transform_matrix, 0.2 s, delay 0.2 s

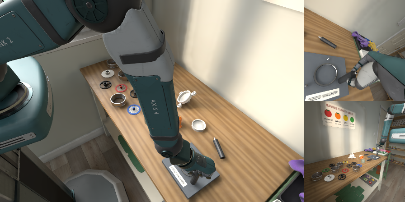R 507 -287 102, 0 0 -100, 83 -56 0, 10, tips 15 28 124, 16 62 126, 7 44 70. Camera 259 -436 718, 30 62 -72, 90 -43 0
matrix: 0.561 0.828 -0.001 0.507 0.828 -0.561 -0.001 -0.287 -0.002 0.000 -1.000 0.102; gripper: 0.010; thumb: 0.015 0.028 0.124; index: 0.016 0.062 0.126; middle: 0.007 0.044 0.070

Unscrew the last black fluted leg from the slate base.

matrix: 0.561 0.828 0.001 0.507 0.828 -0.561 0.000 -0.287 0.000 0.000 -1.000 0.102; gripper: 0.000; thumb: 0.012 0.040 0.122; index: 0.020 0.051 0.123
